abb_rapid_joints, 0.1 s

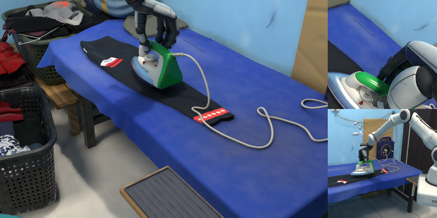R joints 34 49 77 -17 20 12, 715 -432 151, 0 0 -100, 76 -64 0, 25, tips 22 43 176, 29 89 179, 5 89 178, -17 88 172, -40 84 155. Torso joints 391. Camera -469 -663 691, 82 14 -55, 16 -99 0
MoveAbsJ [33.9,49.0,76.9,-17.4,20.4,11.6], vmax, fine, tool0;
g_MoveTo 24.7;
Set_thumb [22.0,42.7,176.5];
Set_index [29.1,89.0,178.6];
Set_middle [5.0,88.5,178.1];
Set_ring [-17.4,88.2,172.0];
Set_little [-39.5,84.3,154.6];
Set_torso [390.7];

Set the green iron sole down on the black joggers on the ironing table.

MoveAbsJ [33.5,49.8,76.2,-18.1,19.8,12.8], vmax, fine, tool0;
g_MoveTo 9.8;
Set_thumb [20.6,73.0,166.3];
Set_index [29.0,69.9,172.5];
Set_middle [6.5,79.7,174.2];
Set_ring [-17.2,85.4,171.1];
Set_little [-39.5,84.8,154.7];
